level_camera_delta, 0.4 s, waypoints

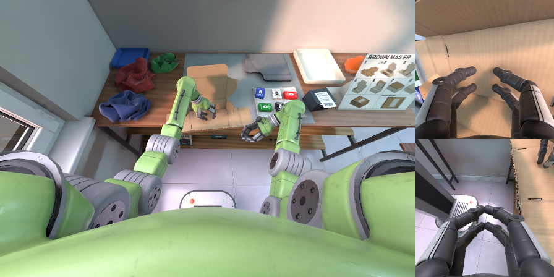R 201 688 343, -70 68 -20, -19 9 98, 0, tips 18 -6 146, 18 5 146, -18 6 147, -18 -5 147. L 9 701 493, 42 91 1, -91 42 -1, 29, tips 19 22 146, 18 -23 147, -18 -23 147, -18 23 147. Base. Head 0 64. Camera 726, 0 90 44, 100 0 0

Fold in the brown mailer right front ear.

R497503505500500500500t500533476i500455461m500454460r500546460 L501511497499500499513t500513503i500500500m500500500r500502501 B500500500
